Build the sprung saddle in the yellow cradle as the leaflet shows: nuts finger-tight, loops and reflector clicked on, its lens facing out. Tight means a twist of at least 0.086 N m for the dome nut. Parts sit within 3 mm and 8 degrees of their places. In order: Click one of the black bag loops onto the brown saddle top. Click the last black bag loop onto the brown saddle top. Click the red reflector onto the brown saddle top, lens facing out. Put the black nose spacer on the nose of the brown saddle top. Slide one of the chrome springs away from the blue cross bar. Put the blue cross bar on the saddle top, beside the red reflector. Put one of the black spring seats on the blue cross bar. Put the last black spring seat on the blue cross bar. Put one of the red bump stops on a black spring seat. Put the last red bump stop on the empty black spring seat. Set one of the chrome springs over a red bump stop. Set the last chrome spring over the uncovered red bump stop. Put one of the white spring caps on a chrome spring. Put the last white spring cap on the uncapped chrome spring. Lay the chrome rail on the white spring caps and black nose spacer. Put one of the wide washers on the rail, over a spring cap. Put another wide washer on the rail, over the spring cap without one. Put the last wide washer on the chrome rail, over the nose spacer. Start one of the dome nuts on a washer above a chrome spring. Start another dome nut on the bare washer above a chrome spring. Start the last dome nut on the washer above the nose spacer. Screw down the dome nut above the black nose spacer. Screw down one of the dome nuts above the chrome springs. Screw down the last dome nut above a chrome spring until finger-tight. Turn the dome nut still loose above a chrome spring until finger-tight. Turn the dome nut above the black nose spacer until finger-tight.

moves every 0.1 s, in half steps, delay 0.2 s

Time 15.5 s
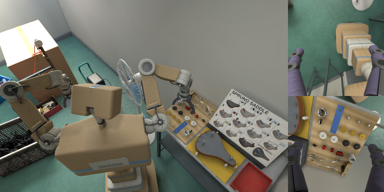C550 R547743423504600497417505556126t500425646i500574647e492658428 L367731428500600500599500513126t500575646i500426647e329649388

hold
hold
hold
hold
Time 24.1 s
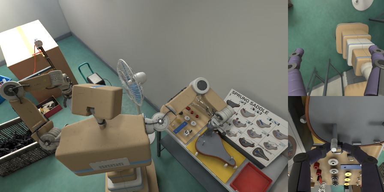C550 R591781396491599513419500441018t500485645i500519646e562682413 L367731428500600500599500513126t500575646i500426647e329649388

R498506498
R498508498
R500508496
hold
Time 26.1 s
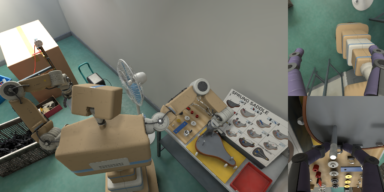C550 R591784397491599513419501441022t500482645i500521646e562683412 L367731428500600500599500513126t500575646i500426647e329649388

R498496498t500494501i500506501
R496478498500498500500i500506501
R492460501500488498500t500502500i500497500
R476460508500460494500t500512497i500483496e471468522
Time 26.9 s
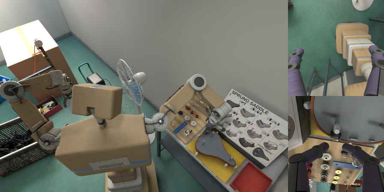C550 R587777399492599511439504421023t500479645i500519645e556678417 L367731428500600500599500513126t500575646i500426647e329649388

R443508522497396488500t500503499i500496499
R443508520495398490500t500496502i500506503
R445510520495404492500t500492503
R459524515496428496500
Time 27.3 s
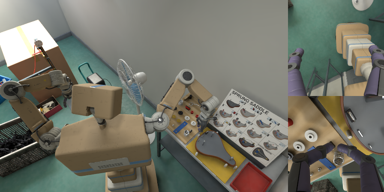C550 R575778404497600505508505400005t500487643i500509642e543681429 L367731428500600500599500513126t500575646i500426647e329649388

R472536508496452498500
R486536503498476498500i500501500
R496526500500492500500
R500514498
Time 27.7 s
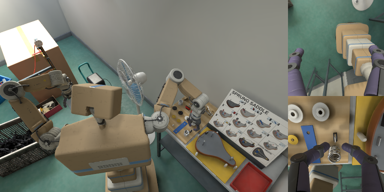C550 R567784407500600500559500419023t500480646i500519647e532688436 L367731428500600500599500513126t500575646i500426647e329649388

hold
hold
hold
R498510498502496500500
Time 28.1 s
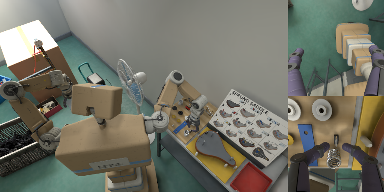C550 R566788407500600500562500422024t500479646i500520647e532691437 L367731428500600500599500513126t500575646i500426647e329649388

R498522496502494500500
R500528496500496498500
R500526498
R498522498
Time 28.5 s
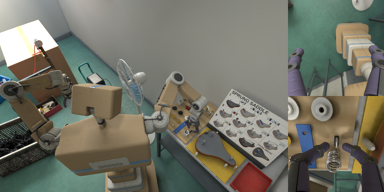C550 R566791407500600500564500423024t500479646i500520647e533693437 L367731428500600500599500513126t500575646i500426647e329649388

R498516496
hold
R500500498
hold
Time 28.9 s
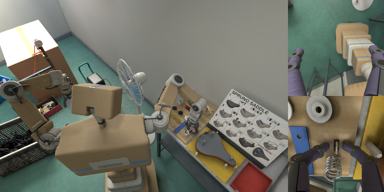C550 R566796407500600500564500423024t500479646i500520647e533697437 L367731428500600500599500513126t500575646i500426647e329649388

Rt500504500i500495500
hold
Rt500504500i500495500
Rt500504500i500495500
Rt500504500i500495500
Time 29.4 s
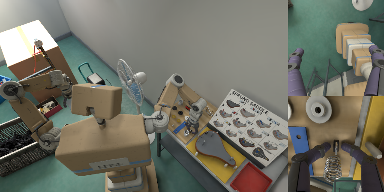C550 R566796407501600500564500423018t500482646i500517647e533698437 L367731428500600500599500513126t500575646i500426647e329649388

Rt500504500i500495500
Rt500504500i500495500
Rt500501500i500498499
R498498498t500504498i500493497
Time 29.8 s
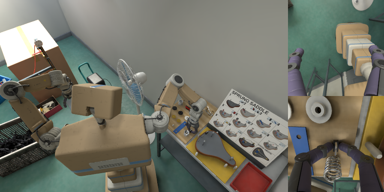C550 R566796407501600500564500423009t500486646i500512647e533698437 L367731428500600500599500513126t500575646i500426647e329649388

Rt500507496i500488494
R498494498t500508496i500487494
R498490498
R498488498
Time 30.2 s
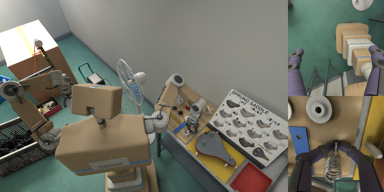C550 R566796407501600500564500423007t500488646i500511646e533698437 L367731428500600500599500513126t500575646i500426647e329649388

hold
R500496496
hold
hold
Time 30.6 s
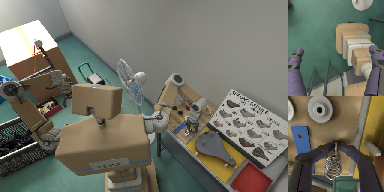C550 R566795407501600500564500423006t500488645i500511646e532697437 L367731428500600500599500513126t500575646i500426647e329649388

hold
R512496501500492500500
R526496506500484500500
R535498508500482500500
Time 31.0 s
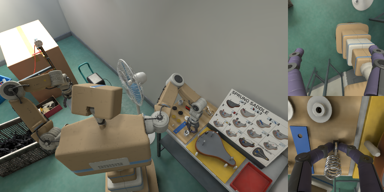C550 R566795407501600500564500423006t500488645i500511646e533697437 L367731428500600500599500513126t500575646i500426647e329649388

R535498508500482500500
R524500504500488500500
R512504501502494500500
hold
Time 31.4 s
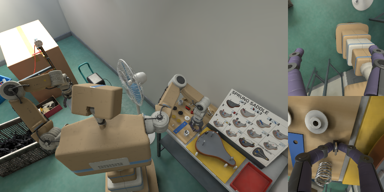C550 R573795409500600500573500432006t500488645i500511646e536698435 L367731428500600500599500513126t500575646i500426647e329649388

R500500498
hold
hold
R498496498t500506498i500491497
Rt500502499i500497499
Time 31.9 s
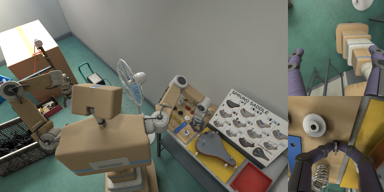C550 R575796409500600500575500434006t500488645i500511646e538699435 L367731428500600500599500513126t500575646i500426647e329649388

Rt500499500i500501500
Rt500497500i500503500
Rt500495500i500505500
Rt500494500i500507500
Rt500496500i500505500
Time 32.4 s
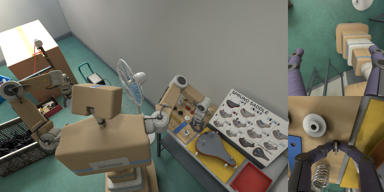C550 R575796409500600500575500434010t500486645i500513646e538698435 L367731428500600500599500513126t500575646i500426647e329649388

hold
R500494498
R500482498500504500500e498482500
R498470498500516500500t500493500i500507500
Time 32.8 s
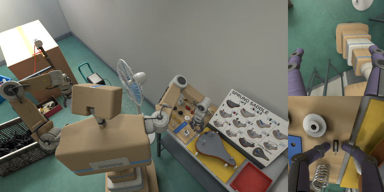C550 R575796409500600500575500434021t500481645i500518646e538698435 L367731428500600500599500513126t500575646i500426647e329649388

R498470498500544500500
R498476498500572500500
R498482498500588500500
R498482498500594500500
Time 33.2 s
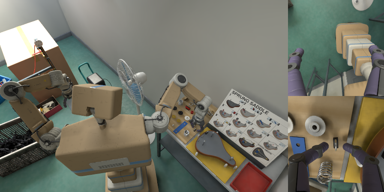C550 R575792409500600500569500427028t500477646i500521646e538694435 L367731428500600500599500513126t500575646i500426647e329649388

R498480496500592500500
R498480498500592500500
R498482498500590500500e502470494
R498484498500588500500e502470494
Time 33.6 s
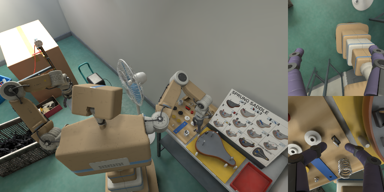C550 R575788409500600500503500400035t500474645i500525646e538688434 L367731428500600500599500513126t500575646i500426647e329649388

R498488498500574500500
R498494498500558500500
R498504498500532500500
R498510498500512500500
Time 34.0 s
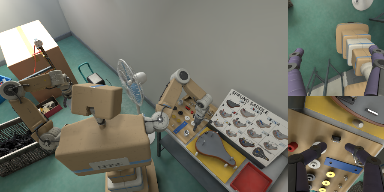C550 R574786409500600500444500417035t500474645i500525646e539683432 L367731428500600500599500513126t500575646i500426647e329649388

R500508498
hold
hold
hold
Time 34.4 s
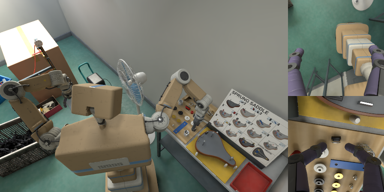C550 R574787410500600500432500427035t500474645i500525646e539683432 L367731428500600500599500513126t500575646i500426647e329649388

R498508498500498500500
R498522498500496500500
R498528498500496500500
R498524498
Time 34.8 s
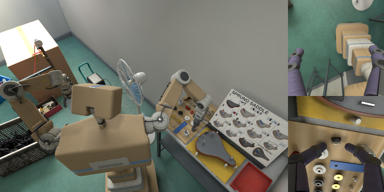C550 R574789409500600500433500426035t500474645i500525647e540684432 L367731428500600500599500513126t500575646i500426647e329649388

R498522498
R498516498
R498508498
hold
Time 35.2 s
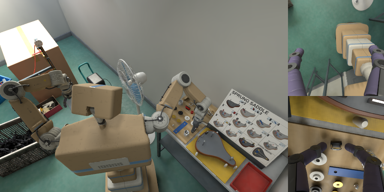C550 R574795410500600500434500425035t500474645i500525647e541689432 L367731428500600500599500513126t500575646i500426647e329649388

hold
Rt500504500i500495500
hold
Rt500504501i500495500
Rt500504501i500495500
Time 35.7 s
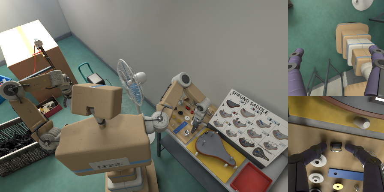C550 R574796410500600500434500425034t500475645i500525646e541690432 L367731428500600500599500513126t500575646i500426647e329649388

Rt500504500i500495500
Rt500505500i500495500
Rt500502499i500499499
Rt500509497i500487495
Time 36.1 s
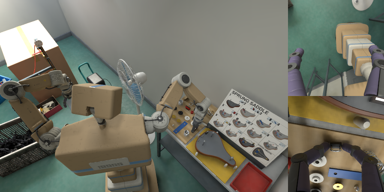C550 R574796410500600500434500425022t500480646i500519647e541690432 L367731428500600500599500513126t500575646i500426647e329649388

Rt500517493i500476489
Rt500521490i500469484
Ri500470485
R500492496t500521491i500470485
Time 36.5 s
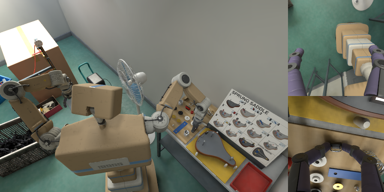C550 R574796410500600500434500425018t500482646i500517646e541690432 L367731428500600500599500513126t500575646i500426647e329649388

R500486496t500520491
R498484498
R498486498
hold
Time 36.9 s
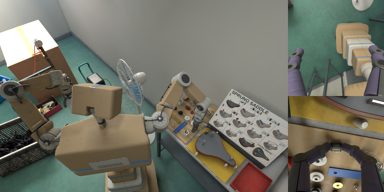C550 R574795409500600500434500425018t500483645i500517646e541689432 L367731428500600500599500513126t500575646i500426647e329649388

hold
hold
R498474494
R497452486500502500500
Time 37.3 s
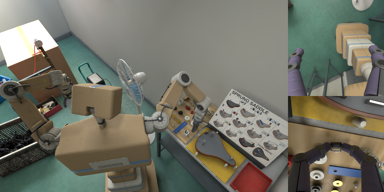C550 R574794409500600500434500425018t500483645i500517646e541688432 L367731428500600500599500513126t500575646i500426647e329649388

R497440460500506500500
R497436430500510500500
R498438410500514500500
R497446400500516500500
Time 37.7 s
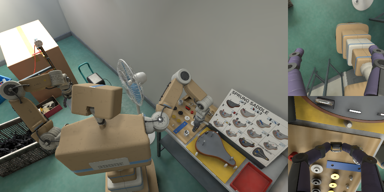C550 R574786406500600500432500426018t500483645i500517646e540683431 L367731428500600500599500513126t500575646i500426647e329649388

R496474414500514500500
R496500436500510502500
R498516464500506502500
R499522484
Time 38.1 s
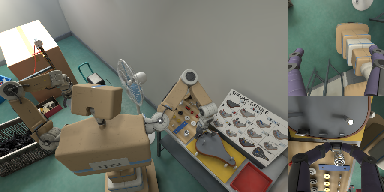C550 R574776386501600500425501434018t500483645i500517646e548678424 L367731427500600500599500513126t500575646i500426647e329649388

hold
R498502498
R498498498
hold
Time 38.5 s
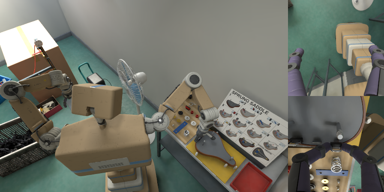C550 R574780383500600500424500436018t500483645i500517646e553680421 L367731428500600500599500513126t500575646i500426647e329649388

hold
hold
hold
R500498496
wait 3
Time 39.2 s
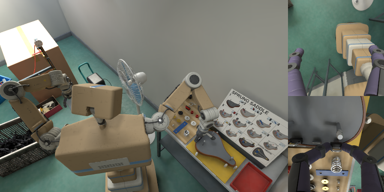C550 R574780383500600500424500436018t500483645i500517646e553681421 L367731428500600500599500513126t500575646i500426647e329649388

R496496498500496500500
R496498496500494500500
R498502496
R500504498
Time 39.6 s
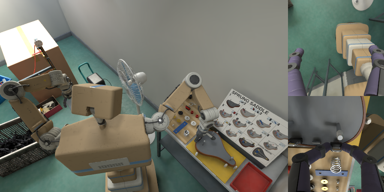C550 R574780383500600500425500434018t500483645i500517646e553681421 L367731428500600500599500513126t500575646i500426647e329649388

R500504498
R498504498
R498506498
R498508498500498498500
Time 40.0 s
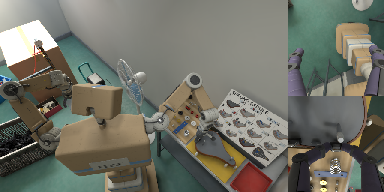C550 R574782382500600500425500434018t500483645i500517646e554682421 L367731428500600500599500513126t500575646i500426647e329649388

R498508496
R498508496500500500500
hold
hold
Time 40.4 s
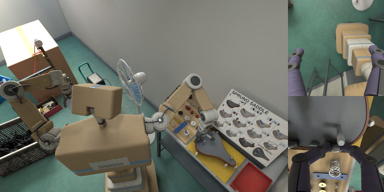C550 R574784382500600500426500433017t500483645i500517646e554683421 L367731428500600500599500513126t500575646i500426647e329649388

R498496498
R498490498
R498490498
hold
hold
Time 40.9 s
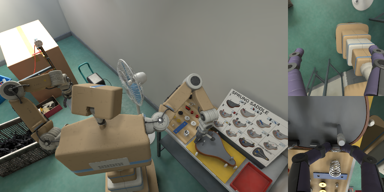C550 R574783382500600500426500433018t500483645i500517646e554683421 L367731428500600500599500513126t500575646i500426647e329649388

R498498496
R498502496t500515494i500476490
R500502498t500505498i500491497
R500498498t500499500i500501500
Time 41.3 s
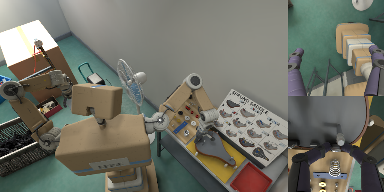C550 R573783382500600500426500433018t500483645i500517646e554683421 L367731428500600500599500513126t500575646i500426647e329649388

Rt500497500i500503500
Rt500495500i500504500
Rt500494500i500506500
Rt500493500i500507500
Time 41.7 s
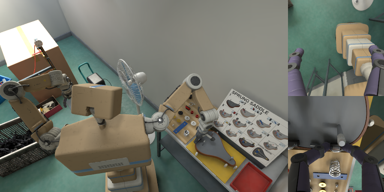C550 R574784382500600500426500433022t500481646i500519646e554683421 L367731428500600500599500513126t500575646i500426647e329649388

Rt500494501i500507501
R498494498
R498476502i500502501
R497460510t500504499i500492498e477470510
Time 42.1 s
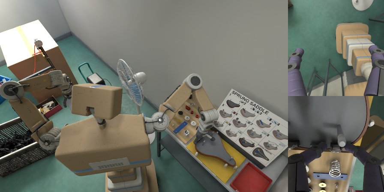C550 R574784382500600500426500433035t500474646i500525646e554683421 L367731428500600500599500513126t500575646i500426647e329649388

R495460540t500513496i500480494
R493470577500498500500t500520493i500471489
R492484609500496500500t500500501i500503502
R489496631500496500500t500502501i500499501
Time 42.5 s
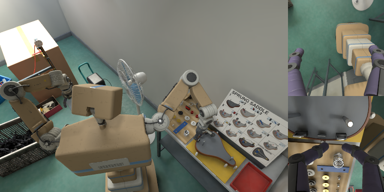C550 R573778387500600500426500433025t500478645i500519645e549678424 L367731428500600500599500514126t500575646i500426647e329649388

R488500639500496500500t500492504i500514506
R486502643500494500500
R488502639
R487502637502496500500
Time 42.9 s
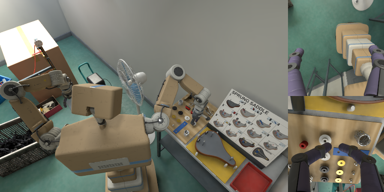C550 R571776417500600499428499431016t500482645i500515645e532676433 L367731428500600500599500513126t500575646i500426647e329649388

R489502631e486502505
R490504619502496500500
R494518591
R496534558
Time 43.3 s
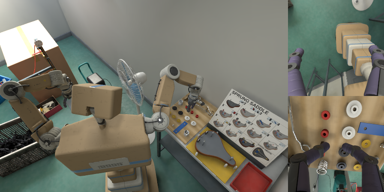C550 R569778443500600498430499429024t500479646i500520646e524677436 L367731428500600500599500513126t500575646i500426647e329649388

R498536528
R498528506
R500512498
hold
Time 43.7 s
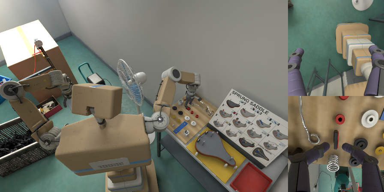C550 R568785458500600499431499428024t500479646i500520646e527683437 L367731428500600500599500513126t500575646i500426647e329649388

R500498496
hold
R498500496
R498512496
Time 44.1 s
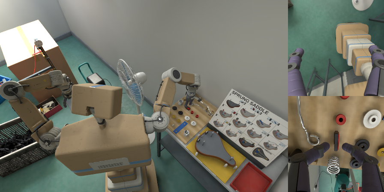C550 R568786458500600499431499428024t500479646i500520646e527685437 L367731428500600500599500513126t500575646i500426647e329649388

R498524496502500498500
R498528496
R498524496
R500512498
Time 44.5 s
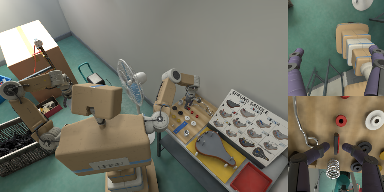C550 R568790458501600500431500428024t500479646i500520646e527687438 L367731428500600500599500513126t500575646i500426647e329649388

hold
R498498496
Rt500504500i500496500
hold
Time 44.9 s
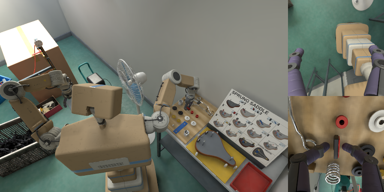C550 R568793458501600500431500428024t500479646i500520646e527690438 L367731428500600500599500513126t500575646i500426647e329649388

Rt500504500i500495500
Rt500504500i500495500
Rt500504500i500495500
Rt500504500i500495500
